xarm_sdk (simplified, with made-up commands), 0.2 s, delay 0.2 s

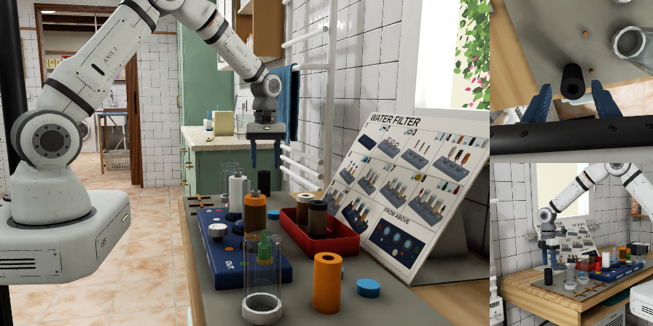R 528 316 111, 0 0 -100, -100 -3 0, 53. Base. Camera 422 -761 309, 4 98 -18, 100 -4 0
arm.set_servo_cartesian([527.6, 316.5, 111.1, 179.8, -0.1, -88.4])
arm.set_gripper_position(410)
base.move(0.0, 0.0, 0.0)

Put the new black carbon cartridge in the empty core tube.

arm.set_servo_cartesian([527.4, 326.4, 73.8, 179.8, 0.0, -88.4])
